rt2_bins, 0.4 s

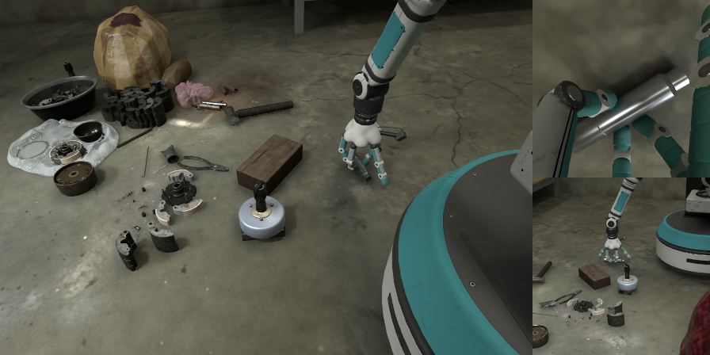R 198 -541 20, 0 0 -100, 99 13 0, 24, tips 0 -21 146, 101 -33 140, 11 16 146, -11 16 146, -99 -32 140. Camera 513 219 686, -4 -74 -67, -99 10 -5

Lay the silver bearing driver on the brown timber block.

0 129 128 131 128 128 128 240 128 128 128 128 128 128 128 127 128 128 128 128 131 129 130
